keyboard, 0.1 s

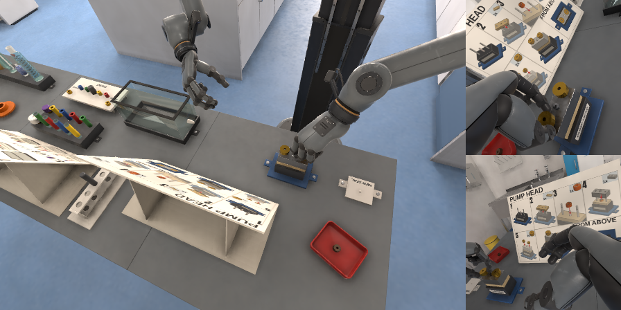R -80 448 488, 76 55 -34, -42 1 -91, 62, tips 17 7 124, 27 86 124, 6 86 124, -13 40 66. L 150 527 325, 3 100 0, 86 -3 50, 9, tips 16 -29 123, 25 -65 125, 6 -44 69, -13 -41 60. Base. Camera 1420, -7 85 53, 100 8 0

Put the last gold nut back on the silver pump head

L> e1 z2 thumb 0 1 0
